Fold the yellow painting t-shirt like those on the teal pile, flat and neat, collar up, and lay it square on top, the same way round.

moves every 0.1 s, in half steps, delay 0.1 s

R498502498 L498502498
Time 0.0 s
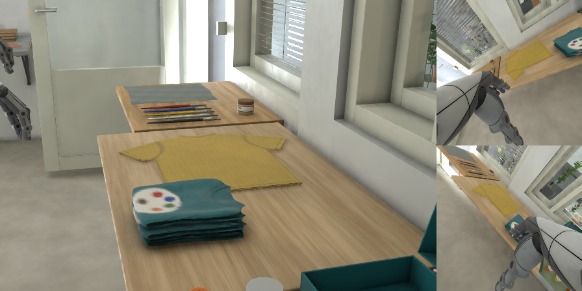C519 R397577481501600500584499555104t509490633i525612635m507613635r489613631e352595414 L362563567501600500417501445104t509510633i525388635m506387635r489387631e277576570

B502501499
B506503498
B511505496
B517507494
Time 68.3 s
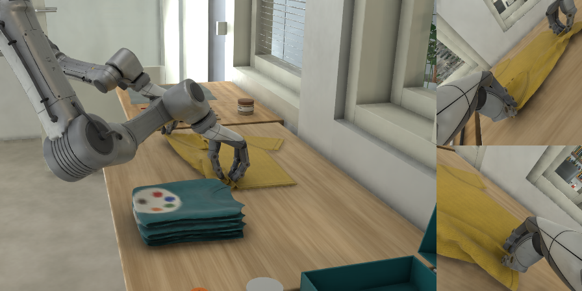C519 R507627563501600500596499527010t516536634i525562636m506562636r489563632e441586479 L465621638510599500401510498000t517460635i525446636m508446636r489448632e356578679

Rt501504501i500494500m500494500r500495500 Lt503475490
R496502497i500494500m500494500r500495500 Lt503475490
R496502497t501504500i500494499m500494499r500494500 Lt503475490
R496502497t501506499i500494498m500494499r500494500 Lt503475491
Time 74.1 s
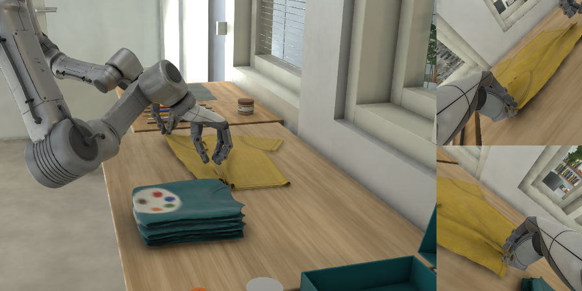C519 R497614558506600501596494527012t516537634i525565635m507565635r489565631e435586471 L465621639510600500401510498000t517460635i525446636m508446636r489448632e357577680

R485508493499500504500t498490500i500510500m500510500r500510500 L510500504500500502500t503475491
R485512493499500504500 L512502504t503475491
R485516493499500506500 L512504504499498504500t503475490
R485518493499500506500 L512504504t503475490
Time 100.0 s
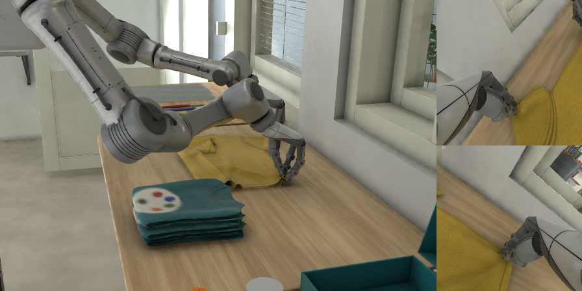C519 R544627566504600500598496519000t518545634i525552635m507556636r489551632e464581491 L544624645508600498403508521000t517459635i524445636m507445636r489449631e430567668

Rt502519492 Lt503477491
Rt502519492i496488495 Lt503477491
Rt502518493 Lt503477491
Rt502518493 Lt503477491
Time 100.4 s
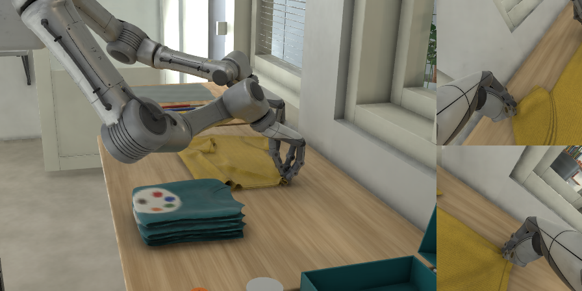C519 R544627566504600500598496519000t518546634i525553635m506551634r489551632e464581491 L544624645508600498403508521000t517459635i524445636m507445636r489449631e430567668

Rt502518493 Lt503477491
R498500500t502518493 L498496500t503477491
R496498499501500496500t502517493 L494488499500496498500t503477491
R494494497t502517493 L490480498499494496500t503477491
R494492497501498494500t502517493 L486476498499494496500t503477491
R494492499501498494500t502518493 L485476495499492496500t503477491
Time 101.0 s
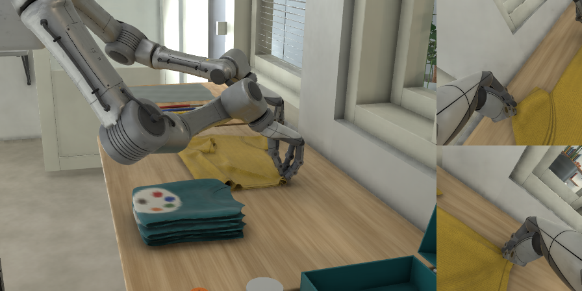C519 R544625566506600501598494520000t518546634i525553635m506551634r489551632e463581489 L542621644510600498402510518000t517459635i524445636m507445636r489449631e427568670

R492494501503500494500t502518493 L483476495499490494500t503477491e485496520
R492494499503500492500t502517493 L481472493499490494500t503477491e483498519
R490492496501498492500t502518492 L477472492499490494500t503477491
R488492496501498492500t502518492 L473472490499488492500t503477491
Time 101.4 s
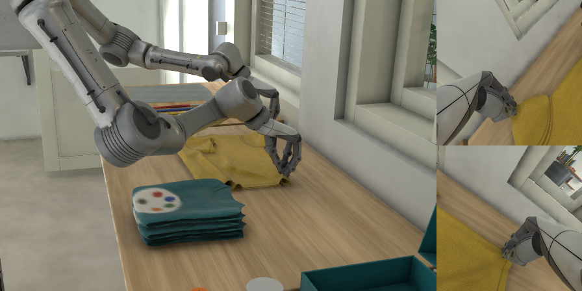C519 R542624566511599502597488520000t518546634i525553635m506551634r489551632e460582487 L539615643514599498402514511000t517459635i524445636m507445636r489449631e421571672

R488492496502498490500t500508497i498495498m500501500r500504500 L467474489499486492500t503477491
R487494496502498490500t501509497i498495497 L462474488499484492500t503477491
R483496495504498490500t501511496i498494497 L458474487500484490500t503477491
R481494495504498490500t501513495i498492496m500499499 L450478484502482490500t503477491
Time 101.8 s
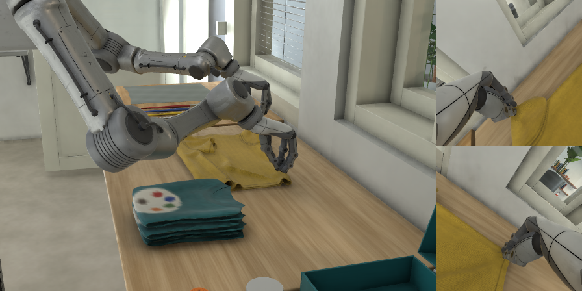C519 R540622565517598503596483522000t518546634i525554636m506552634r489554632e458584485 L533609641519598499402519502000t517459635i524445636m507445636r489449631e415576671

R479494492502498490500t501513495i498493497 L444480483502480488500t503477491
R479496492502498490500t501513495i498493497 L440484482502480488500t503477491
R479500492504498490500t501514495i498493497e492496476 L436488481502480488500t503477491
R479502492504498488500t501515494i498492496m500498499 L436496481502482488500t503477491
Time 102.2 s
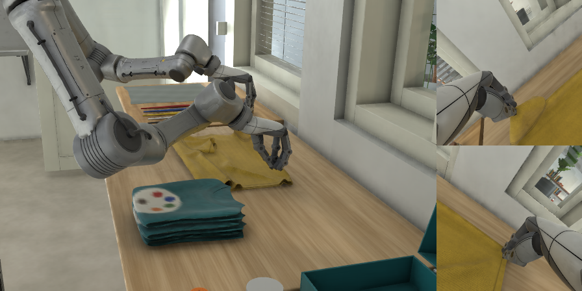C519 R535620563525597506594474523000t518545634i524553635m506552634r489555632e451586480 L520603638529596504405529487000t517459635i524445636m507445636r489449631e399586665

R479504492502498488500t501515494i498492496 L438504484502482488500t503477491e457524477
R479504494502498490500t501515494 L440514482504482490500t503477491e458524475
R479506494504498490500t501515494 L442522482504482490500t503477491e455522466
R479508494504498488500t501515494 L444526483504484490500t503477491
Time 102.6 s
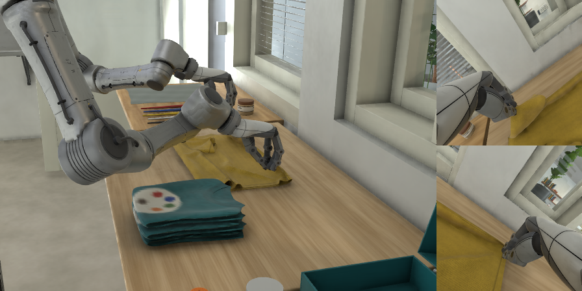C519 R531620562532594508591467524000t518545634i524553635m506551633r489555632e445587477 L507604634536593510411537475000t517459635i524445636m507445636r489449631e386592657

R481508495504500490500t501515494 L446528483504484490500t503477491
R485508495503498492500t501515494 L452528486503486492500t503477491
R486508498503498492500t501515494i498492496 L460528487503488492500t503477491
R487510496501498492500t501515494i498492496 L465528488503488494500t503477491
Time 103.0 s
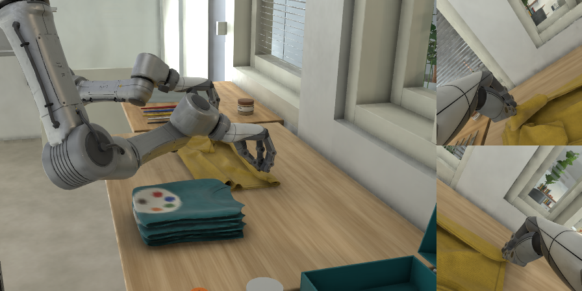C519 R528621561538592511588460525000t518545634i524553635m506551633r489555632e440589475 L496608631540590516417543466000t517459635i524445636m507445636r489449631e374596649

R488510498501498492500t501515494i498492496 L467528489503488494500t503477491e479508478
R490512496501498494500t501515494i498492496 L471528491503490494500t503477491
R490512498503498494500t501515494i498492496 L475526492503492494500t503477491
R492510497503498494500t501515494i498492496 L477524494503492496500t503477491
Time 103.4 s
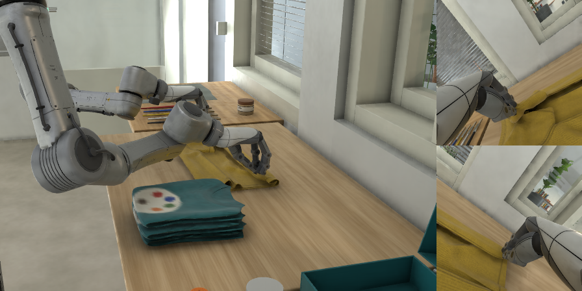C519 R526623561542590512586456526000t518545634i524553635m506551633r489555632e437590474 L490613629543588520421547461000t517459635i524445636m507445636r489449631e369597645

R494510497t501515494i498492496 L479524494503492496500t503477491
R496510499501500496500t501515494i498492496 L485524495501494496500t503477491
R498508500501498496500t501515494i498492496 L488520496501496496500t503477491
R498508500t501516494i498492496 L492514497t503477491
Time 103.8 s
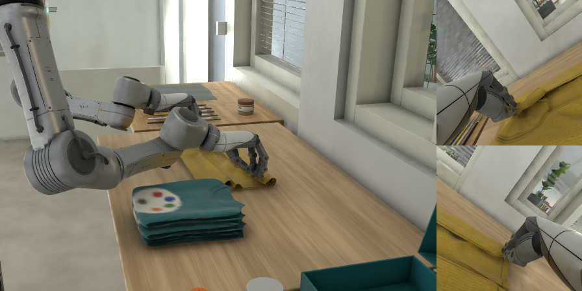C519 R524625560545588514585453526000t518545634i524553635m506551633r489555632e434591474 L486618628544587524424550458000t517459635i524445636m507445636r489449631e364598641

Rt501516494i498492496 Lt503477491
Rt501515494i498492496 Lt503477491
Rt501515494 Lt503477491
Rt501515494 Lt503477491
Rt501515494i498492496 Lt503477491
Rt501516494i498492496 Lt503477491
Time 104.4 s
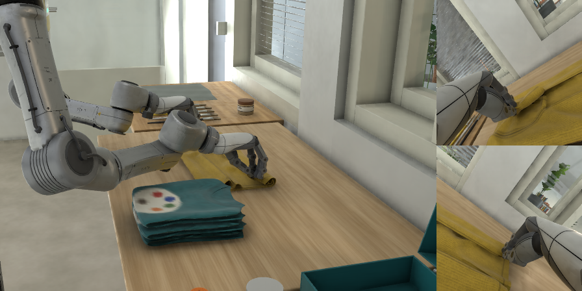C519 R524625560545588514584453527000t518545634i524553635m506551633r489555632e433591474 L485619628544586524425551457000t517459635i524445636m507445636r489449631e363598641

Rt501516494i498492496 Lt503477491
Rt501515494 Lt503477491
Rt501515494 Lt503477491
Rt501515494 Lt503477491
Rt501515494 Lt503477491
Rt501516494 Lt503477491
Rt501516494 Lt503477491
Rt501515494 Lt503477491
Rt501515494 Lt503477491
Rt501515494 Lt503477491
Rt501516494 Lt503477491
Rt501516494 Lt503477491
Rt501515494i499495498m500499500r500501500 L500504500t502478492i498513495r500499500
R498502500t500506497i500501500m500505501r500505500 L498506500t501488495i499504498m499501498r500493501
R496500499t499494500i501509500m500513502r500508499 L498508500t499502498i500489501m499490499r500487500
Rt498487501i501514501m501517502r500513500 Lt498510499i499489499m499484500r500484501
R498502498t498487501i501513499m500513501r500509500 L498502500t498513500i500484500m499485500r500490499
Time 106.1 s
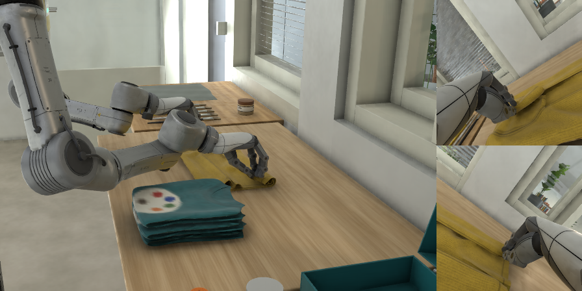C519 R524625560545588514584453527004t517541634i525560636m507562635r489563631e433591473 L485620628544586525425551457006t517460633i525439636m507437635r489437632e363598641

R494500497500502502500i500510499m500507500r500507500 L492498497499500504500t498510501i500490500m500492500r500492500
R488498498499502506500 L487496496497502508500i500494500
R482496497498500510500 L483494495496504512500
R479492494496500513500 L481492495494504513500t500499500
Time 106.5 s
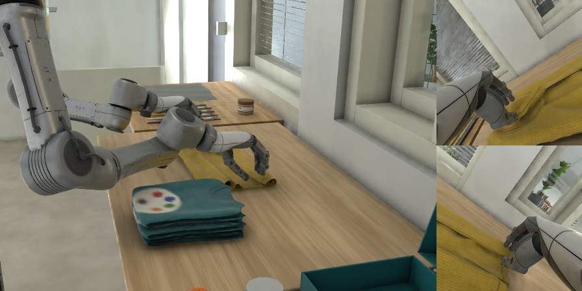C519 R521624559541590513586457527021t516532634i525570635m507569635r489570631e433591472 L482619627540589522422546458025t515470634i525429635m507429635r489430632e362598641

R479490494493502515500i500500501e532480481 L481490493493506515500
R479488494495502517500 L481486495493506517500
R479484494495502519500 L482482497493506519500
R477480494493500519500 L486478498493508519500
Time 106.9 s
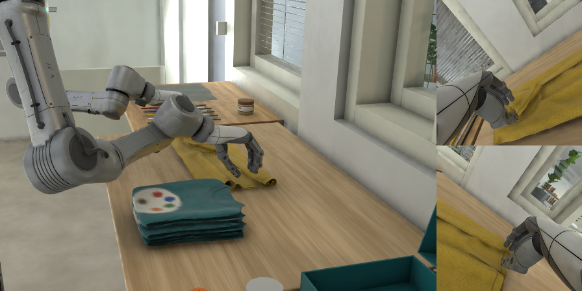C519 R516621558530595510591469527021t515532634i525570636m507569635r489570631e436588469 L478616625529594515415533459024t515469634i525429635m507429635r489429632e362597642

R477474494492500521500 L490474500492508521500e541500519
R479472492492502521500 L493474503490508523500e552500519
R483468495492502521500 L497472506490508523500e560500516
R485464495494502521500 L501468508492508523500
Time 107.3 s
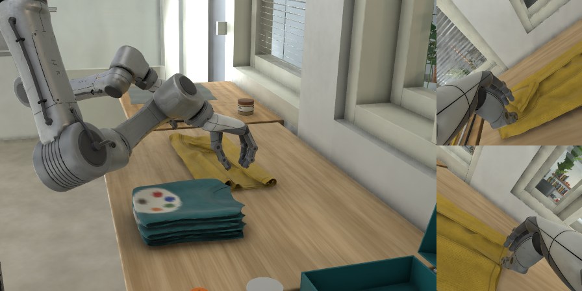C519 R511615556515599505595484528021t515532634i525570636m507569635r489570631e442586468 L476610626515599507408517463024t515469634i525429635m507429635r489429632e368597645

R488460496494502521500 L504464511492508521500
R490460496492502521500 L506464513492508521500
R494460499493500519500 L510464516493506519500
R496462499493500517500 L512464516493506517500
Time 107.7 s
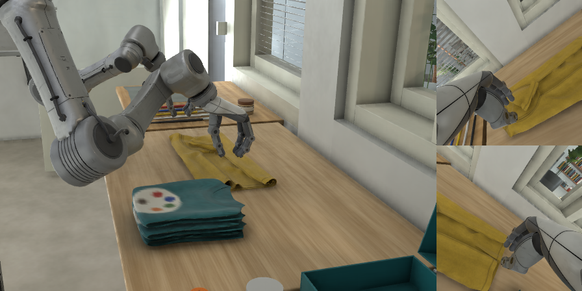C519 R508607555501600501596498527021t515532634i525570636m507569635r489570631e447584470 L476603628501600502405502468024t515469634i525429635m507429635r489429632e376597648

R498464498495502517500e558476520 L514466514493506515500
R498468498496502513500 L514470514494504513500
R500470500496502512500 L512476514496504512500
R498480500497500508500 L508484511496502510500
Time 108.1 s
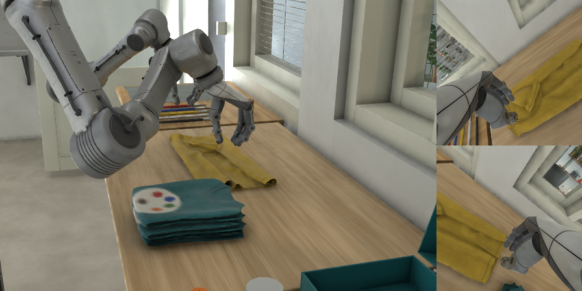C519 R507600554491600497596510527021t515532634i525570636m507569635r489570631e455581472 L479596631491600497405490472024t515469634i525429635m507429635r489429632e388595650

R498490502499500504500 L505494507
hold
R500500500
hold
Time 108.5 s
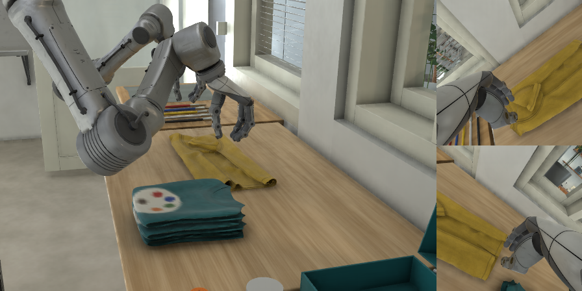C519 R507597555487599496595513527021t515532634i525570636m507569635r489570631e457580474 L480594632487599496405487473024t515469634i525429635m507429635r489429632e392594650

hold
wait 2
R500504500
hold
R500502500
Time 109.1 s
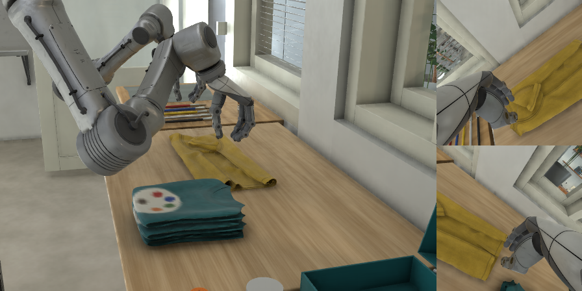C519 R507597554488599496596513527021t515532634i525570636m507569635r489570631e457580474 L480594632487599496405487473024t515469634i525429635m507429635r489429632e392594650

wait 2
R507508505 L504508488500492500500
R516514511498500502500 L512518474500480502500
R522518514497500504500 L518524464499472504500
R526518512499502506500 L518526464499472504500e550494470
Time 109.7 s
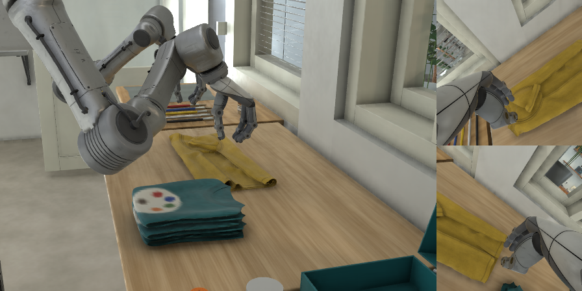C519 R509599556487599495595514527021t515532634i525570636m507569635r489570631e459580476 L481597628487599494408486464024t515469634i525429635m507429635r489429632e395595644

R526520512 L516526464499472504500e549490488
R524520514500500502500 L516526466500472502500e548488494
R524522516499500504500 L515526470498472502500e548488494
R524522514 L514526474498474502500e545488495
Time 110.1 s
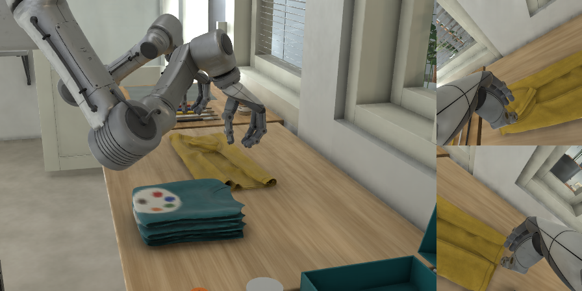C519 R514602558483598495595517526021t515532634i525570636m507569635r489570631e461579479 L485601621486599491417483447024t515469634i525429635m507429635r489429632e399594643

R524522514500500502500 L513528480498476502500e543486499
R522524512 L511526484498478502500e535490494
R523524510 L510526489498482500500
R523524510 L509526495500484500500
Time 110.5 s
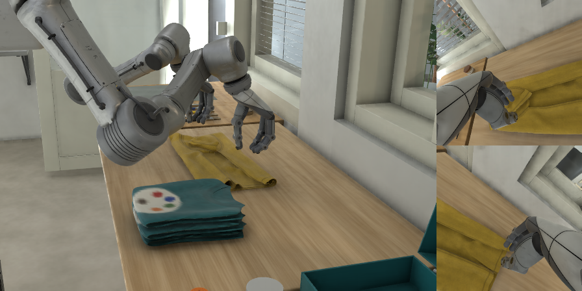C519 R520608561481598494594520526021t515532634i525570636m507569635r489570631e464579483 L488607616486598487429481432024t515469634i525429635m507429635r489429632e404593641

R523524510 L506526499500486500500
R525526510 L506524501500486500500
R523528510 L506524503500488498500
R521528508 L506524503500490498500
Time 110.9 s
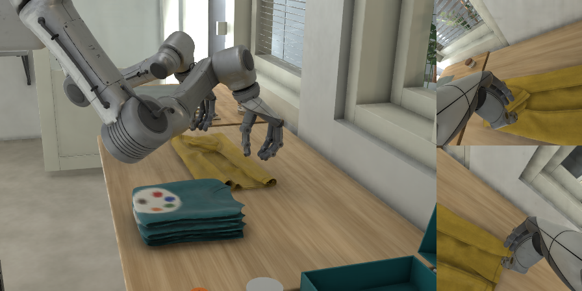C519 R526613563481598494595520526021t515532634i525570636m507569635r489570631e466578487 L490612616487598485437481425024t515469634i525429635m507429635r489429632e404594638

R515526507 L504524503500494500500
R507524505 L504522503500496500500
R502524502 L505522505
R500522500 L507524507
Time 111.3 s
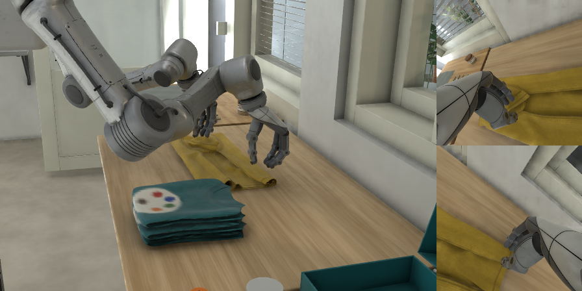C519 R529618565481598494595520526021t515532634i525570636m507569635r489570631e466579488 L491617617488598485440481422024t515469634i525429635m507429635r489429632e404594637

R500522500 L509524510
R500520500 L507522509
R498520500 L505520507
R498520502 L503518505
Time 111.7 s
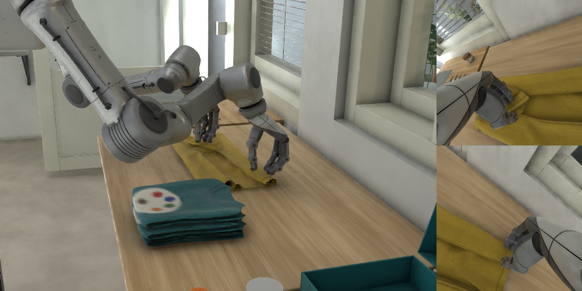C519 R529623564481598494595520526021t515532634i525570636m507569635r489570631e464580489 L493622618488598485440481422024t515469634i525429635m507429635r489429632e403594638

R500520502 L501514504
R502518502 L501512504
R500512500 L500510502
L500506500
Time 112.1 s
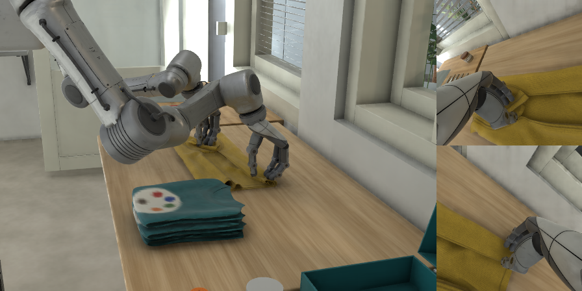C519 R529626565481598494595520526021t515532634i525569636m507569635r489570631e464581489 L494624619488598485440481422024t515469634i525429635m507429635r489429632e403594638

hold
hold
L500500500
R500498500 L500498500
R500488500 L498490500
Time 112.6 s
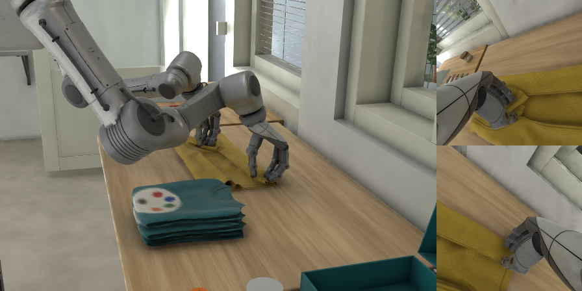C519 R529626564481598494595520526021t515532634i525569636m507569635r489570631e464581489 L494624619488598485440481422024t515469634i525429635m507429635r489429632e403594638

R500480500 L498482500e519492505
R498476500 L498476500e523490506
R498472502 L500474500
R494470499e523480494 L498474502500502500500
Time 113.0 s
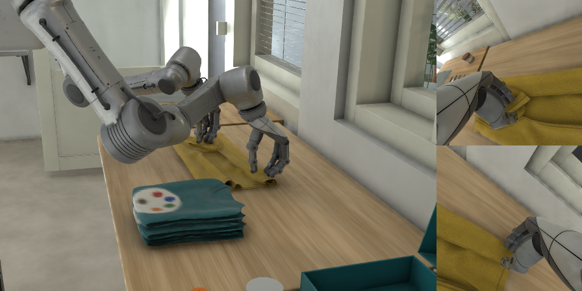C519 R529622564481598495595519526021t515532634i525569636m507569635r489570631e465580489 L493620619489598485440481422024t515469634i525429635m507429635r489429632e404594639

R490470496 L494472501500506500500
R483468493 L489470504500512498500
R475464492500500498500 L483468507502518498500
R469464491 L478464509502520498500
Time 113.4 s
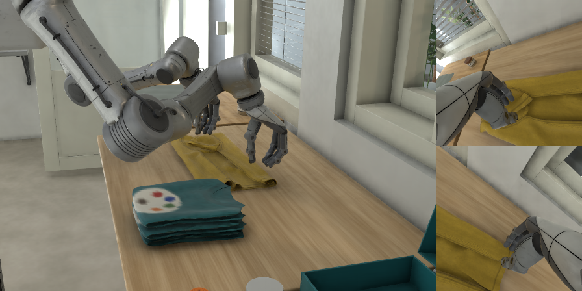C519 R526614563482598495595519526021t515532634i525569636m507569635r489570631e465579485 L492613620488598486435482426024t515469634i525429635m507429635r489429632e404593642

R465462490500500498500 L478462509502522498500
R465462488500500498500 L480462511502524498500
R467462489500500498500 L480464509502524500500e511492518
R477474492 L487476508500518500500e515494509
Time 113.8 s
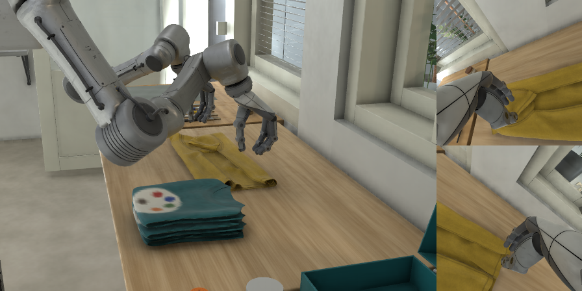C519 R519606561484599495595517526021t515532634i525569636m507569635r489570631e462579481 L487605622488599490423484438024t515469634i525429635m507429635r489429632e401592647

L493492503
hold
hold
hold
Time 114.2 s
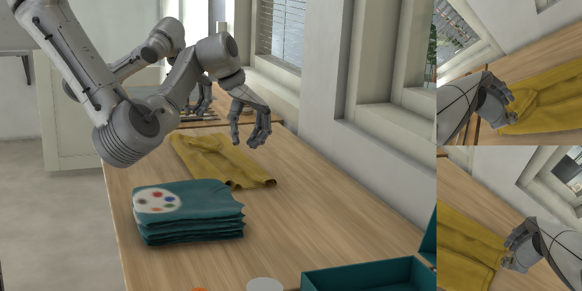C519 R517603560484599495595517526021t515532634i525569636m507569635r489570631e462579481 L486602622487599490420484443024t515469634i525429635m507429635r489429632e401593647

R498500502 B500506500
B500519500
B500530500
R496500512 B500532500
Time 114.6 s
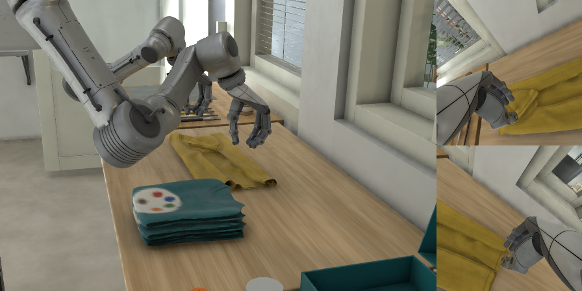C519 R516603564484599496595517526021t515532634i525569636m507569635r489570631e461579488 L485602626487599491420484442024t515469634i525429635m507429635r489429632e399593654

B500522500
hold
hold
hold
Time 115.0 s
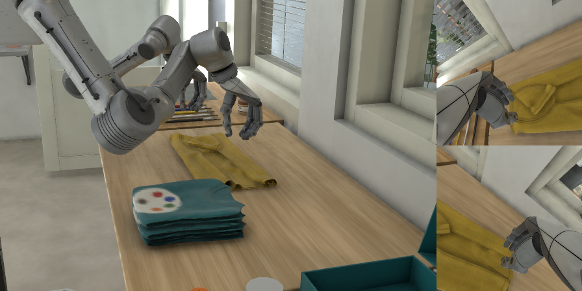C519 R513603574484599495595517526021t515532634i525569636m507569635r489570631e459579493 L482603636487599490420484443024t515469634i525429635m507429635r489429632e398593659

hold
hold
hold
hold
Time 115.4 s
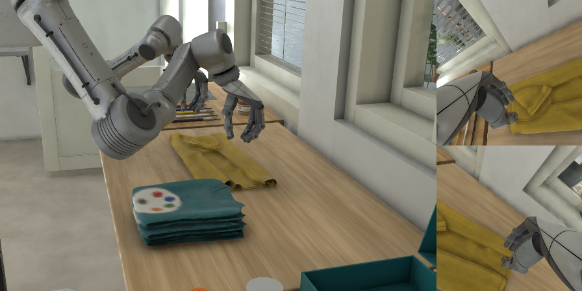C519 R514603572484599495595517526021t515532634i525569636m507569635r489570631e459579493 L483602634487599491420484442024t515469634i525429635m507429635r489429632e398593659

hold
hold
hold
R502502498500494498500t500497500i500502500m500503500r500503500 L497502493500508500500t499504500i500497500m500497500r500496500
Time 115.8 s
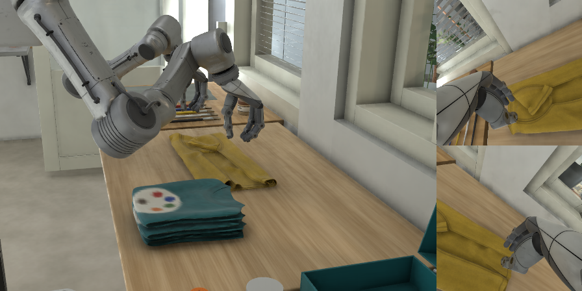C519 R514603572484599495595517526021t515532634i525569636m507569635r489570631e459579493 L483602634487599490420484442024t515469634i525429635m507429635r489429632e398593659

R507502495500490498500t499494500i500506500m500506500r500506500 L497500483500514498500t499506500i500495500m500495500r500494500
R509502493500486498500t499494500m500506500r500506500 L496500477500518498500
R511502492503484496500 L496500473500520498500
R514502490503484496500i500502500 L498502473500522498500
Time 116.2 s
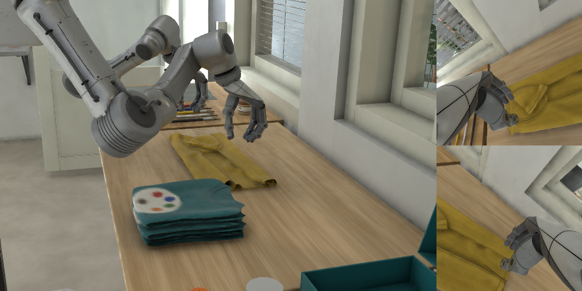C519 R516603571486599494593515534032t515527634i525575636m507575635r489576631e460577490 L482602630487599492414485451034t514474634i525424635m507424635r489424632e397592660

R512504490503482496500 L499502471500524498500
R511504492501480496500 L499500467501524496500
R514506490503480496500 L500500465501526496500
R514504490503480496500 L500500464500528498500
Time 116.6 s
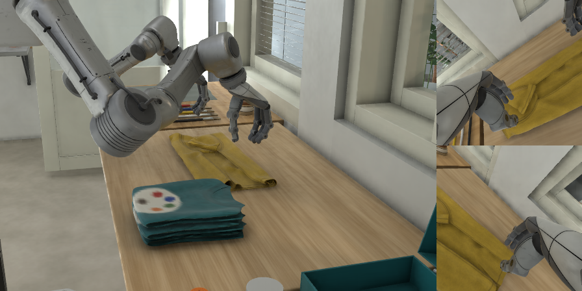C519 R518604569489599493588513545034t514526634i525576636m507576635r489576631e460575486 L482602625487599495407487465034t514475634i525424635m507424635r489423632e398592661

R514504490503478494500 L500502462500528498500
R514504490505476495500 L503502458499530496500
R514506490505476497500 L503502458498530498500e535486508
R511506492503476496500 L505500456498532498500
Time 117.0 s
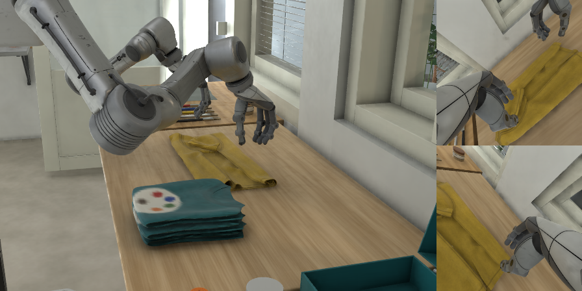C519 R522605566493600494580509560034t514526634i525576636m507576635r489576631e461572481 L483602616489599499402489486034t514475634i525424635m507424635r489423632e400591662

R511506492505474497500 L507500455498532498500
R510508491505474497500 L507502455498532498500
R510508491505472495500 L510504453498534498500
R507508493505472495500 L512504453498536498500
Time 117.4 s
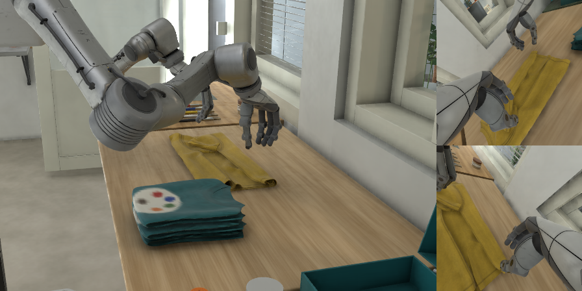C519 R525606564497600496565505576034t514526634i525576636m507576635r489576631e462568476 L484602605490599502401490513034t514475634i525424635m507424635r489423632e406589663

R507510493505472497500 L514506452498536498500
R507512495507470497500 L515508448496536497500
R507512495507468497500 L517508444496536497500
R507512495506468499500 L516510442496536497500
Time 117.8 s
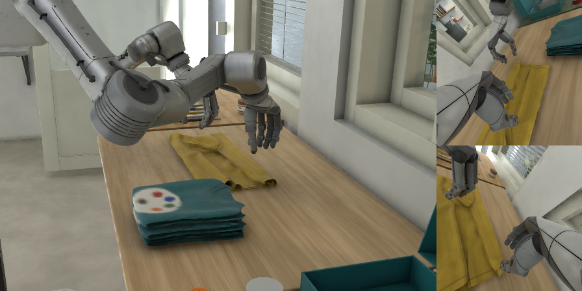C519 R527608562500600499549501587034t514526634i525576636m507576635r489576631e464564473 L487603595492600504407491536035t514475634i525424635m507424635r489423632e411587662

R507512495506468499500 L517512444496536497500
R505514495506470499500 L517512446498534498500
R505514495506472499500 L517512444498534498500
R503514494504472499500 L517512448496532497500
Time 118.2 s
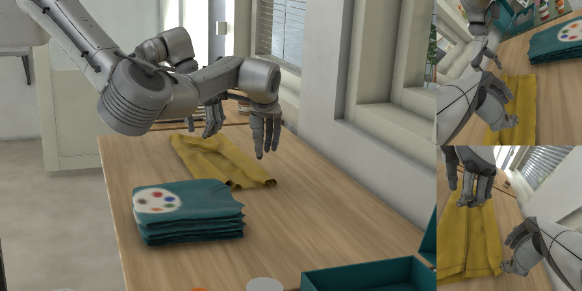C519 R529611561501600504524496597034t514526634i525576636m507576635r489576631e468559471 L492605581495600505422493562035t514475634i525424635m507424635r489423632e421582658

R503514496504474499500 L516514452496530499500
R502512498504476501500 L515516456498528500500
R500514500504478501500 L513516458498526500500
R500514500504480501500 L510516461498524500500
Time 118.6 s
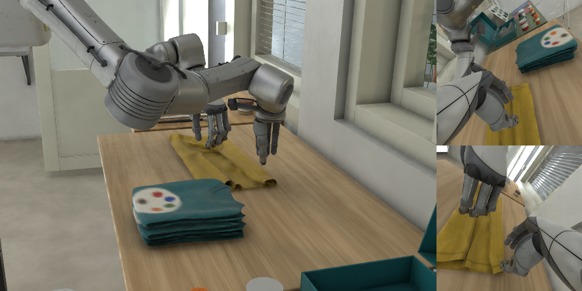C519 R530614560501600507507493599034t514526634i525576636m507576635r489576631e470557472 L495608572496600505436493577035t514475634i525424635m507424635r489423632e427579655

R500512500504480501500 L508516463498522500500
R500512500504482501500 L509516467498522500500
R500512500504484501500 L509518469498520500500
R498512500502486500500 L508520473498518500500
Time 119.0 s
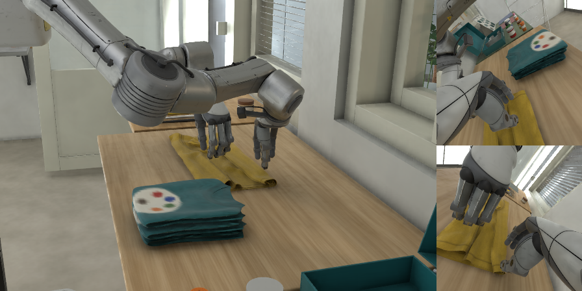C519 R531617560499599511491489599034t514526634i525576636m507576635r489576631e473557476 L498611563497600506453493588035t514475634i525424635m507424635r489423632e434575649

R498510500502486500500 L508520475498516498500
R498510500502488500500 L508520477498514498500
R500508500504488501500 L508520479500514500500
R500510500502490500500 L505518481500512500500
